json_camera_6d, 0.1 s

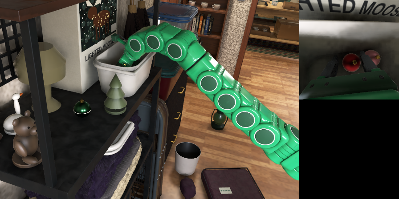R -133 -122 1153, -50 43 75, 34 -71 62, 66. Camera 1734, 7 -86 -50
{"arm": {"position": [-0.133, -0.122, 1.153], "rotation": [-0.801, -0.562, -0.206, 0.335, -0.706, 0.624], "gripper": 0.066}}

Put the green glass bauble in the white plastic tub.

{"arm": {"position": [-0.133, -0.144, 1.134], "rotation": [-0.764, -0.599, -0.237, 0.354, -0.698, 0.623], "gripper": 0.066}}
